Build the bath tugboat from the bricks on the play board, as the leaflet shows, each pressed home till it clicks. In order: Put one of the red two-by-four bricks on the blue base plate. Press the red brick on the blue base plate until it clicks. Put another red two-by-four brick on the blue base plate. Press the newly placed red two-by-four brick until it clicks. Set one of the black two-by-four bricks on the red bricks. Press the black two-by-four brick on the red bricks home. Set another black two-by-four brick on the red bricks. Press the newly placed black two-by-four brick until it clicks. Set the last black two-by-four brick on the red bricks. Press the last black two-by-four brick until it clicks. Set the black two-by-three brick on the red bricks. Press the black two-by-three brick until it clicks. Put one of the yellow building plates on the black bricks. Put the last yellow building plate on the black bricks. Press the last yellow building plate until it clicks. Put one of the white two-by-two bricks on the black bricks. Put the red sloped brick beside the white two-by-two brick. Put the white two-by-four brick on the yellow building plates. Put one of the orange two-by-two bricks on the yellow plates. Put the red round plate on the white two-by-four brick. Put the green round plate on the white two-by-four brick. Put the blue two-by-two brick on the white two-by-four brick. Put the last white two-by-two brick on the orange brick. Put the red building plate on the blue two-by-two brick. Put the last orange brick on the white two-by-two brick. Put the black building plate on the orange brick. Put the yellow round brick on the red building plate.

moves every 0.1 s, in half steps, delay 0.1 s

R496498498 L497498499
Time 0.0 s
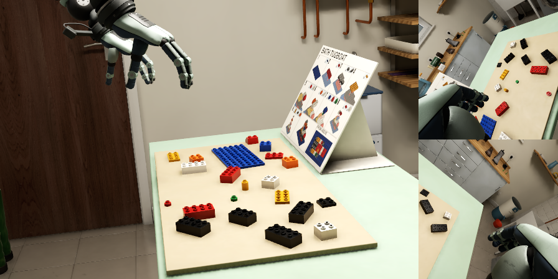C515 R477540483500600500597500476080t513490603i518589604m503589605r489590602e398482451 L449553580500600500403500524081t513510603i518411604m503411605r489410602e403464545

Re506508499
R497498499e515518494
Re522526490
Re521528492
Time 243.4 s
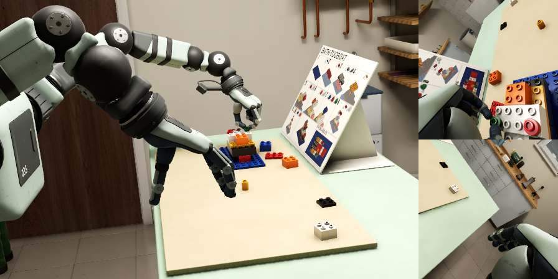C515 R490570434500600500597500524080t513490603i518589604m503589605r489590602e409537404 L518601630500600500420500560005t515475591i516452591m506462552r492464546e435534623

L501498502489500520500
L500500500489500518500
L497500499494500510500
L497498499498500504500
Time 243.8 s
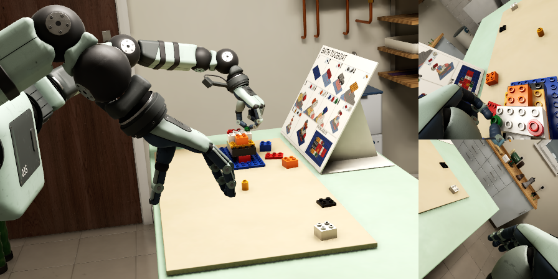C515 R490570434500600500597500524080t513490603i518589604m503589605r489590602e408537404 L518601630487599493421494561005t515474591i515452592m506462552r492464546e440543623

hold
hold
L496500500
L496502500
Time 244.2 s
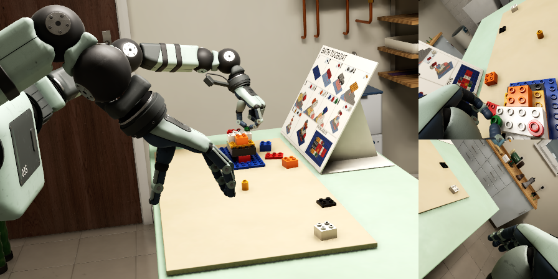C515 R490570434500600500597500524080t513490603i518589604m503589605r489590602e408537404 L518601630485598492421493561005t515474591i515452592m506462552r492464546e440544623

hold
hold
L496504500
L496508500
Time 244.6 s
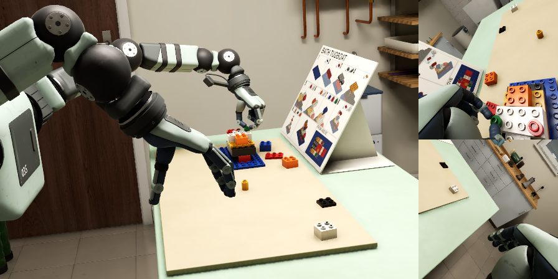C515 R490570434500600500597500524080t513490603i518589604m503589605r489590602e408537404 L518601630485599492421493561005t515474591i515452592m506462552r492464546e440544623

L496512500
L496512500
L497510499
hold
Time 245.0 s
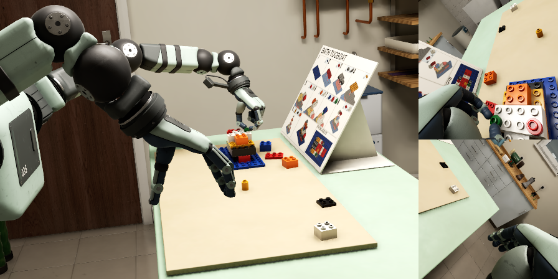C515 R490570434500600500597500524080t513490603i518589604m503589605r489590602e408537404 L518602630485599492421493561005t515474591i515452591m506462552r492464546e440544623

hold
L496508500
Lt500494498i500504499
L496506500t500498499i500501500
L496502500t500501500i500499500
L493494500
L496484500500498500500t500502500i500499500
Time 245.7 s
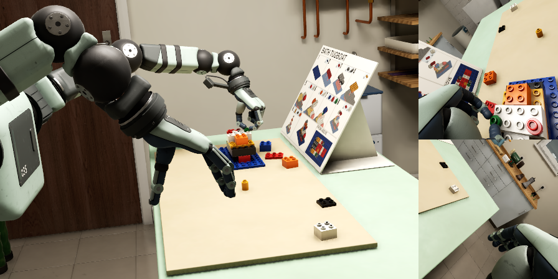C515 R490570434500600500597500524080t513490603i518589604m503589605r489590602e409537404 L518603630485599492421493561005t515475590i515451591m506462552r492464546e440545623

L501476506502492499500t500502500i500499500
L509478511502486499500t500503500i500495500m500501503r500501502
L511488512503478498500t499506501i499491501m500502506r500502505
L510498510503468498500t499508501i499489501m500501507r500502506
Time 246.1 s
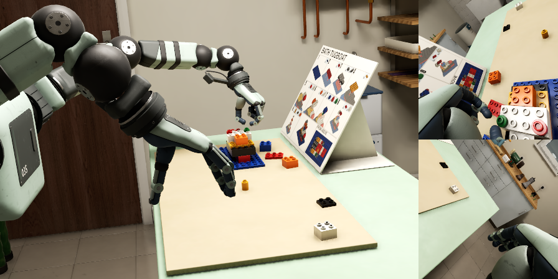C515 R490570434500600500597500524080t513490603i518589604m503589605r489590602e408537404 L519599631485599491418493556009t515477590i515449591m506462553r492464547e440543623

L508498509505464497500t498508501i498490500m500501506r500502505
L506498510505464497500t499504500m500500504r500501504
L506498510505464497500t499501499r500500503
L508500509506464499500t500499499m500499502
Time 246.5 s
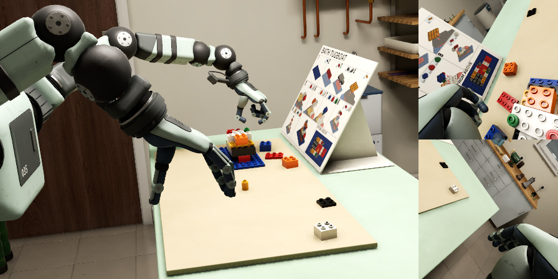C515 R490570434500600500597500524080t513490603i518589604m503589605r489590602e408537404 L521599634490599491405493531023t513486591i513437591m506464561r492467554e437534621

L509502508506464499500
L508500507505464497500
L506498510505464497500
L506500510505464497500
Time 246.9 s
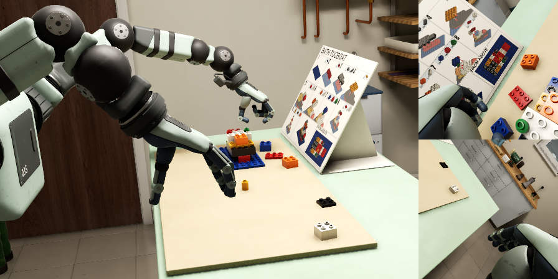C515 R490570434500600500597500524080t513490603i518589604m503589605r489590602e408537404 L524599636493600493400493503022t513485590i513436591m506463563r492466555e437529617

L508502509505464497500
L508504509505464497500
L508504509505466497500
L507506508503466498500
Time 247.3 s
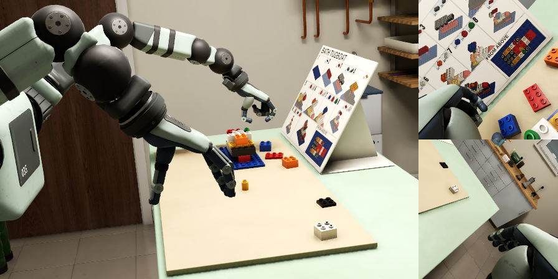C515 R490570434500600500597500524080t513490603i518589604m503589605r489590602e408537404 L526600638496600495402495480022t513485590i513436591m506463563r492466555e438527614

L505506509503464498500
L504506507506464499500
L506508506506464499500
L507512505505466497500
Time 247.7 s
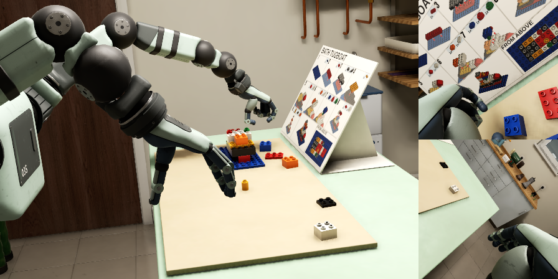C515 R490570434500600500597500524080t513490603i518589604m503589605r489590602e408537404 L527601640499600497411498455022t513485590i513436591m506463563r492466555e441527610

L504518507503478498500
L501520506502490499500
L500514504
hold
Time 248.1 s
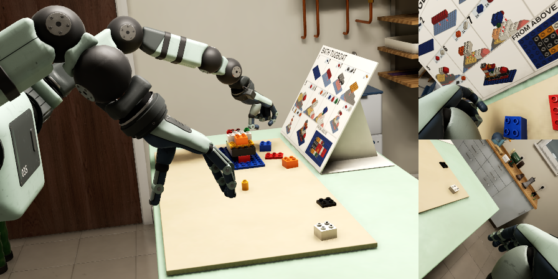C515 R490570434500600500597500524080t513490603i518589604m503589605r489590602e408537404 L529606641500600500420500440022t513485590i513436591m506463563r492466555e445530606

hold
L497498499
L497500499
L498510501
L501522502
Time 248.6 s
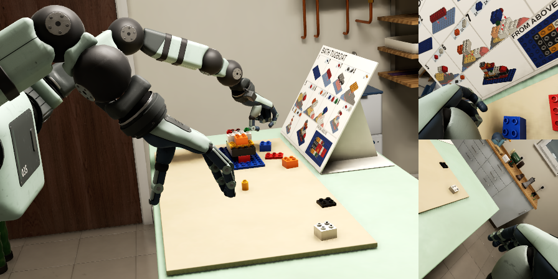C515 R490570434500600500597500524080t513490603i518589604m503589605r489590602e408537404 L529606641500600500420500440022t513485590i513436591m506463563r492466555e445530606

L501534502
L500540500
L497536499
L497524499
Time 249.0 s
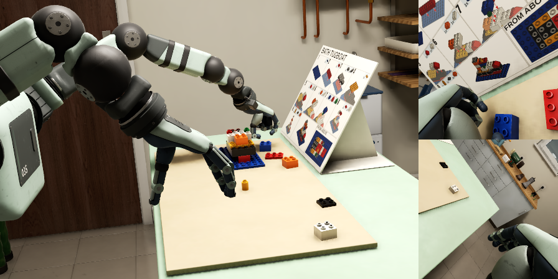C515 R490570434500600500597500524080t513490603i518589604m503589605r489590602e408537404 L530613641500600500420500440022t513485590i513436591m506463563r492466555e447534607

L497512499
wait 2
Lt500498500i500502500
L497500502t501495500i501505500
hold
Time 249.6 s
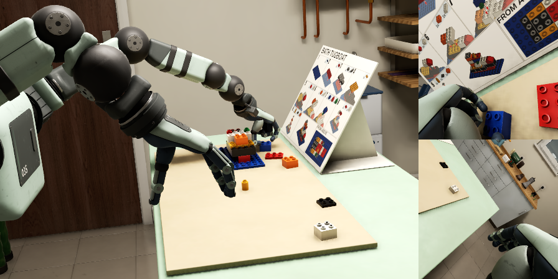C515 R490570434500600500597500524080t513490603i518589604m503589605r489590602e408537404 L530616641500600500420500440021t513484590i514437591m506463563r492466555e448536607

Li500505500
Lt500502500i500502500
Lt499499499i500503499m500500499
Lt500498499m500500498r500500498
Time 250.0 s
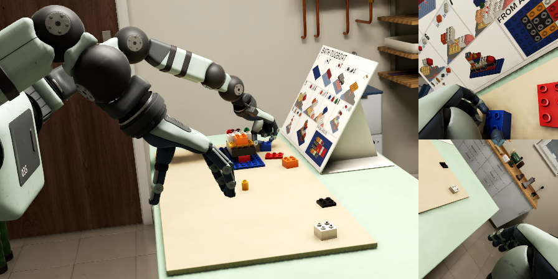C515 R490570434500600500597500524080t513490603i518589604m503589605r489590602e408537404 L530616641500600500420500440017t514482591i514441592m506463563r492466555e448536607

Lt500495499i501504499m500500497
L498496501r500500497
L498488501m500500498
L498476501i500505499
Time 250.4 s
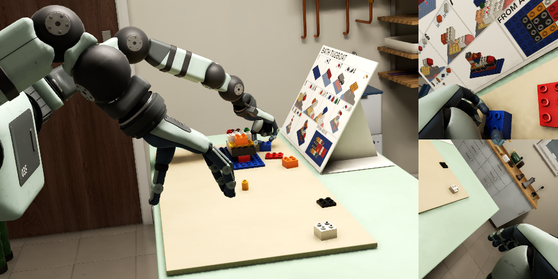C515 R490570434500600500597500524080t513490603i518589604m503589605r489590602e408537404 L530616641500600500420500440016t514481590i514442591m506463560r492466553e448536607

L497464499t500495498i500506498m500500498
L497460499t501494498i501507498r500499499
L498474501
L498490501t500493498i501508497m500500498r500499498
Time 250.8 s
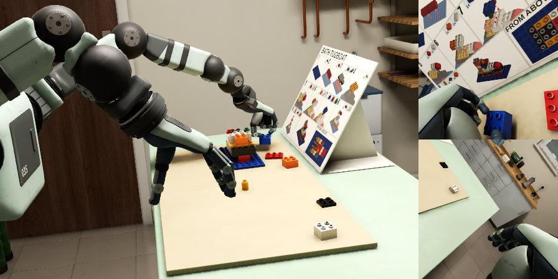C515 R490570434500600500597500524080t513490603i518589604m503589605r489590602e408537404 L530610641500600500420500440016t514481591i514442592m506463558r492466552e446533606

Lt500492497i501509496
hold
L498494501t501490497i502510496m500500498r500500498
L497478499500498500500
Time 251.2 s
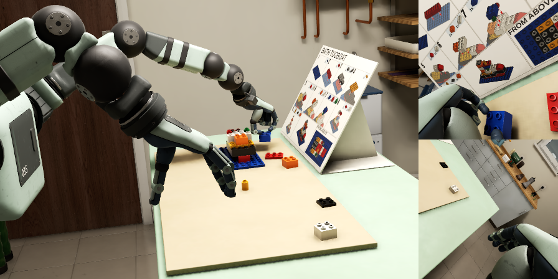C515 R490570434500600500597500524080t513490603i518589604m503589605r489590602e408537404 L530609641500600500420500440016t514481591i514442592m506463556r492465550e446532606

L496460500500496500500t501489496i502512495m500500498r500499498
L491438496499490498500
L480422489498482497500
L454432469498478497500
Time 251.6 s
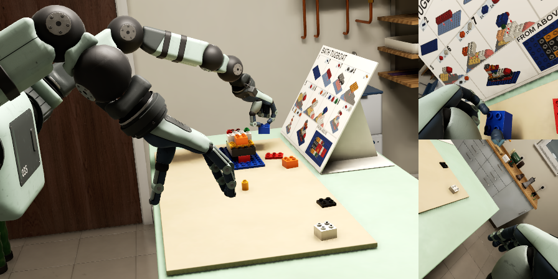C515 R490570434500600500597500524080t513490603i518589604m503589605r489590602e408537404 L529601641501600500422500437016t514481591i514442592m506463554r492464548e444528605

L434454450498476497500
L429482444498478497500e455446487
L435504452499482498500t500488496m500499499r500500499
L453516467499488498500
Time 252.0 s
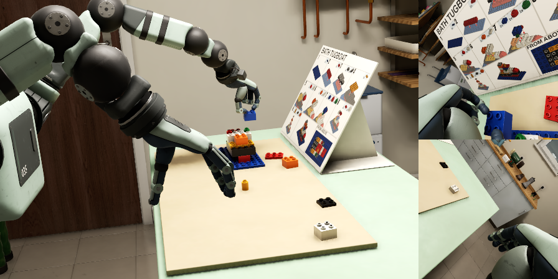C515 R490570434500600500597500524080t513490603i518589604m503589605r489590602e408537404 L517591632504600499434502425016t514481591i514442592m506463554r492464548e435514601

L472518479
L488512491498498501500
L495504499
Lt501492497i501509497
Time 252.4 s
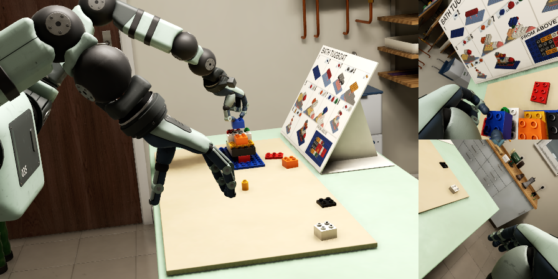C515 R490570434500600500597500524080t513490603i518589604m503589605r489590602e409537404 L511594626505600498439502421016t513481591i514442592m506462553r492464547e432511600

Lt501495498i501506498
hold
hold
L499500503
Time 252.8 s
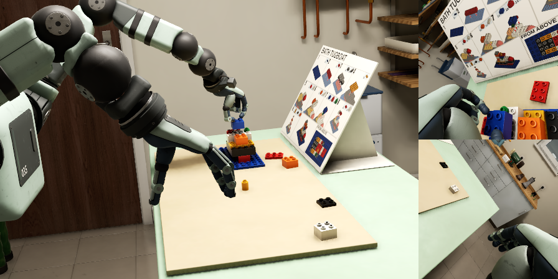C515 R490570434500600500597500524080t513490603i518589604m503589605r489590602e408537404 L511594626505600498439501421016t514481591i514442592m506462553r492464547e432511600

hold
L498500504
hold
hold
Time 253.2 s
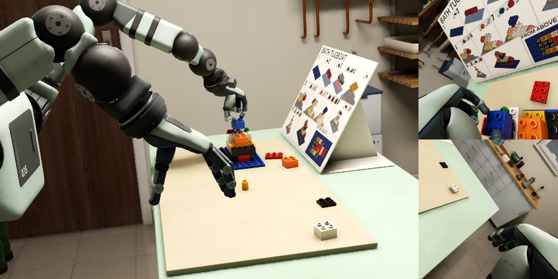C515 R490570434500600500597500524080t513490603i518589604m503589605r489590602e408537404 L511594627504600498439501421016t514481591i514442592m506462553r492464547e432511601

hold
L498506501
L498512501
L497510499
L497504499
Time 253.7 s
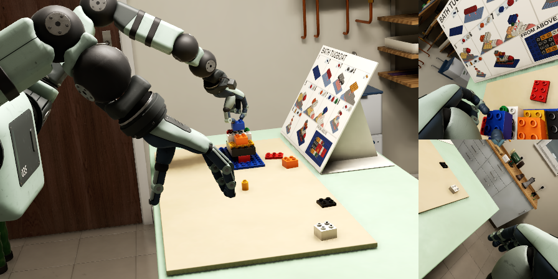C515 R490570434500600500597500524080t513490603i518589604m503589605r489590602e408537404 L511596627504600498439501421016t514481591i514442592m506462553r492464547e433512601

hold
hold
L500500500
L501500502
hold
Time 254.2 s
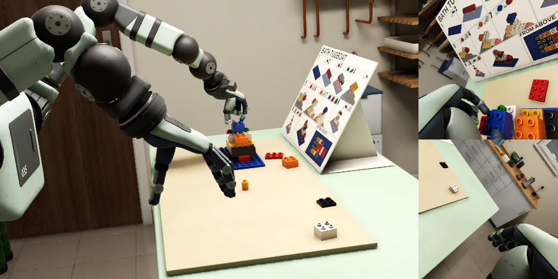C515 R490570434500600500597500524080t513490603i518589604m503589605r489590602e408537404 L511596627504600498439501421016t514481591i514442592m506462553r492464547e433512601

hold
hold
L497502502500498500500
L497504502
L497506502
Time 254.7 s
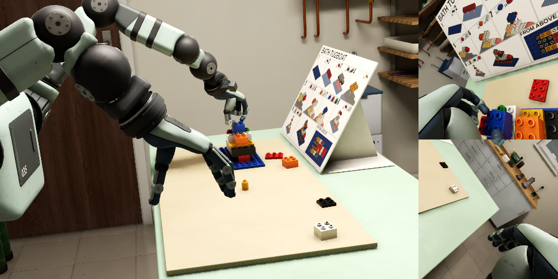C515 R490570434500600500597500524080t513490603i518589604m503589605r489590602e408537404 L511597627504600498439501420016t514481591i514442592m506462553r492464547e433513601

L497506502
hold
Lt500494498i501507497
hold
Lt500492497i502508496
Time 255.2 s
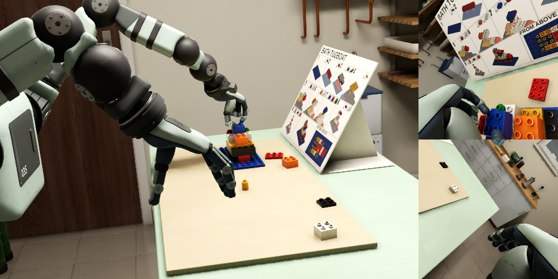C515 R490570434500600500597500524080t513490603i518589604m503589605r489590602e408537404 L511597627504600498439501420016t514481591i514442592m506462553r492464547e433513601

L498502501t500491497i502510496
L498508501501500502500t500489496i502511495
L497514499t500488496i502512495
L497520499501500502500
L497526499
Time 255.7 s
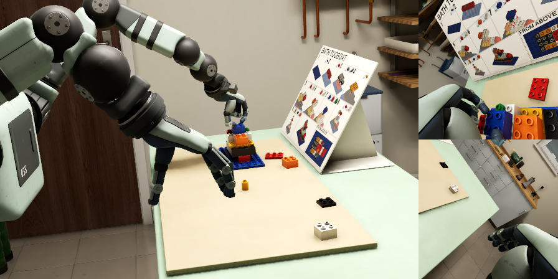C515 R490570434500600500597500524080t513490603i518589604m503589605r489590602e409537404 L511598627504600499440502420017t514481591i514442592m506462553r492464547e434513601

L497524499
hold
hold
L497510499t500495499i501507498
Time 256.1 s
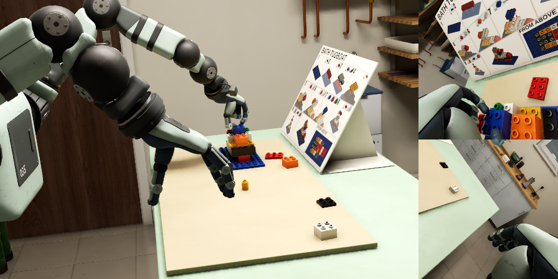C515 R489570434500600500597500524080t513490603i518589604m503589605r489590602e409537404 L511599627505600500440502420016t514480590i515441591m506462553r492464547e435514600

L497502499t500500501i500501500
L497492499t500501500i500499500
L497480499
L498466501t500502499i500498500
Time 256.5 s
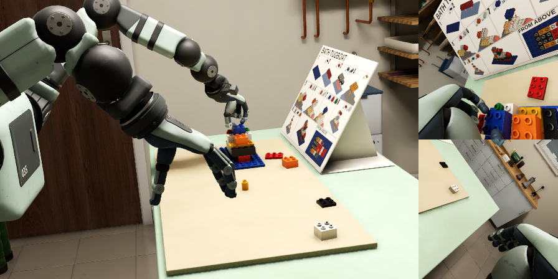C515 R490570434499600500597500524080t513490603i518589604m503589605r489590602e409537404 L511598627503600499439501420017t514481590i515441591m506462553r492464547e434513600

L497458502t499505500i499495500m500501504r500501503
L496452500t499505500i499494500m500500505r500502505
L497450499i499496500m500500505r500502506
L498456501m500500505r500501505
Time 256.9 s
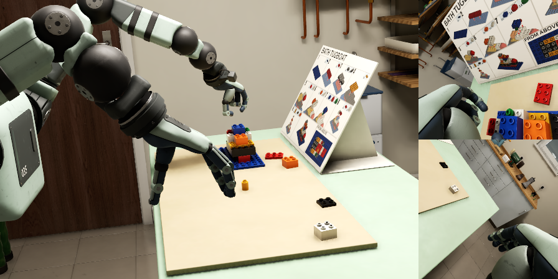C515 R490570434500600500597500524080t513490603i518589604m503589605r489590602e408537404 L510589626503600499439501420024t513486590i514435591m506462557r492465550e431510599

L498464501r500500504
L497480502t500501501m500501503
hold
hold
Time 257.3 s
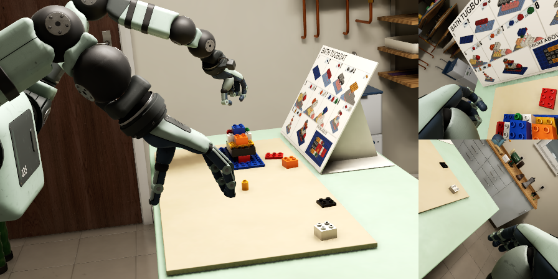C515 R490570434500600500597500524080t513490603i518589604m503589605r489590602e408537404 L510582626503600499439501420025t513487590i513435591m506463561r492466555e429508597

L498500501m499500501
B500500499
Lm500500501 B500500489
B500500472
B500500455
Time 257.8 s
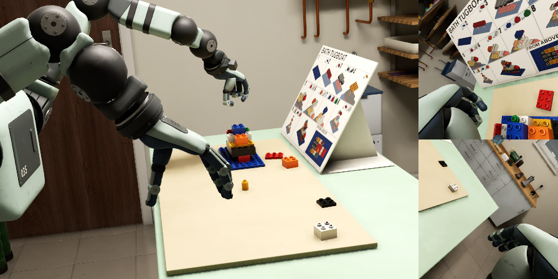C515 R486570430500600500598500520080t513490603i518589604m503589605r489590602e404537403 L514583622503600499436501423026t513487591i513435591m505463563r492466555e431508595

B500500444
B500500442
B500500446
B500500460
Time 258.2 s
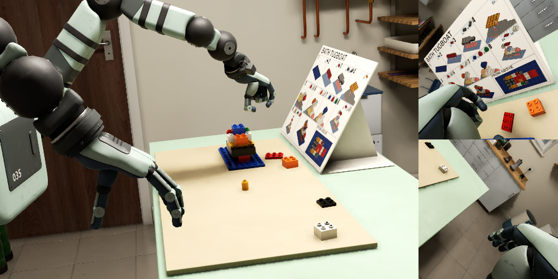C515 R471570413500600500600500506080t513490603i518589604m503589605r489590602e388537399 L527582599503600499426501433026t513487591i513435591m505463563r492466555e440508587

B500500478
hold
hold
hold
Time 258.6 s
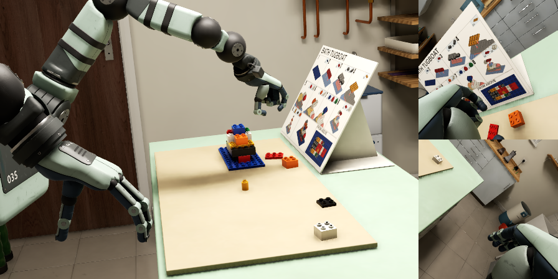C515 R465570408500600500600500500080t513490603i518589604m503589605r489590602e379537398 L531583590503600498422501437026t513487591i513435591m505463563r492466555e445508581

hold
hold
L498488489500502500500t500498500i500502500
L502482476500506500500m500500499
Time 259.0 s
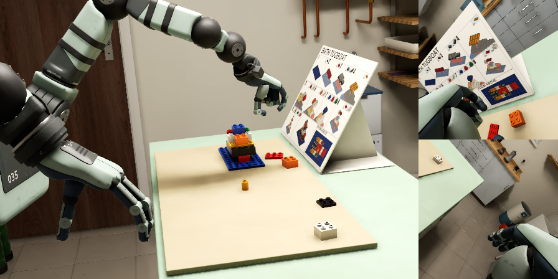C515 R465570408500600500600500500080t513490603i518589604m503589605r489590602e379537398 L531582590503600498422501437026t513487591i513435591m505463563r492466555e445508581

L505490453500514500500t501494499i501505499m500500498r500500499
L508504430500524500500t500499500i500501500m499500500r500501500
L511518415500532500500t500497499i500503499m500500499
L511524408501534502500t500502500i500498500m500500501r500500501
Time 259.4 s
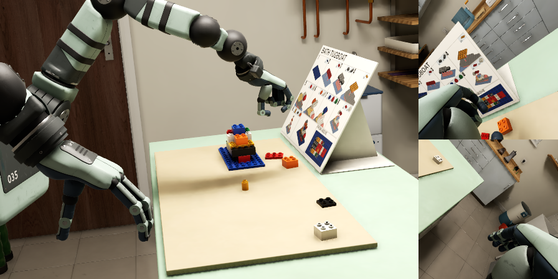C515 R465570408500600500600500500080t513490603i518589604m503589605r489590602e379537398 L533581578503600498414501448020t513484591i514438591m505463562r492466555e445507578

L513528407501534502500
L515528406500536500500
L514530404500536500500
L515530406500536500500
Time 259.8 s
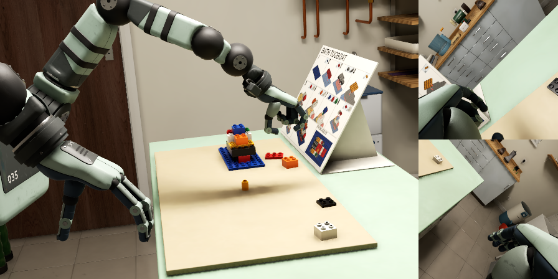C515 R465570408500600500600500500080t513490603i518589604m503589605r489590602e379537398 L536588557501600499404501473022t513485590i514437591m505463562r492466556e449510571

L514530404500536500500
L515530406500536500500
L514528409500536500500
L511528411499534498500
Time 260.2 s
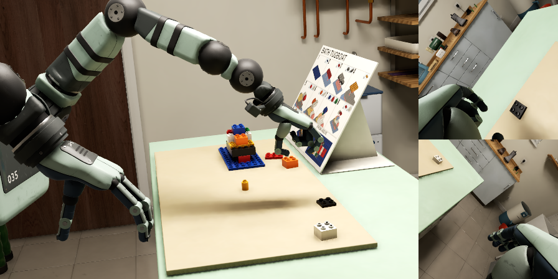C515 R465570408500600500600500500080t513490603i518589604m503589605r489590602e379537398 L540594536500600499400500499023t513485590i514437591m505463562r492466556e454516563

L510530409499534498500
L512530410500536500500
L514530409500536500500
L514530413500534500500
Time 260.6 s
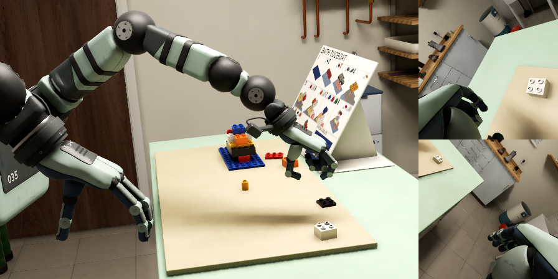C515 R465570408500600500600500500080t513490603i518589604m503589605r489590602e379537398 L543601515500600500403500526023t513485590i514437591m505463562r492466556e459525555

L511532427500530500500
L506532443500526500500
L502530464499516498500
L499526482
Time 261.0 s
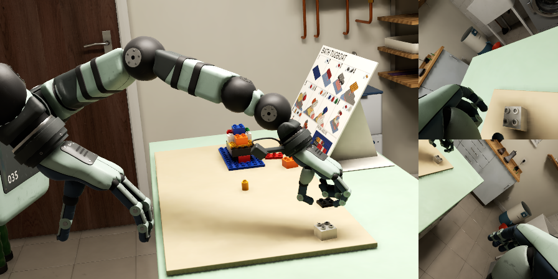C515 R465570408500600500600500500080t513490603i518589604m503589605r489590602e379537398 L546608500499600500411499545023t513485590i514437591m505463562r492466556e463537547

L497514495
hold
hold
hold
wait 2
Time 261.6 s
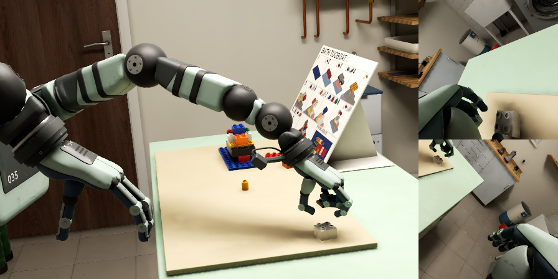C515 R465570408500600500600500500080t513490603i518589604m503589605r489590602e379537398 L546611498500600500411500546023t513485590i514437591m505463562r492466556e464541545

hold
L499498505
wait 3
L497506495
L495516491
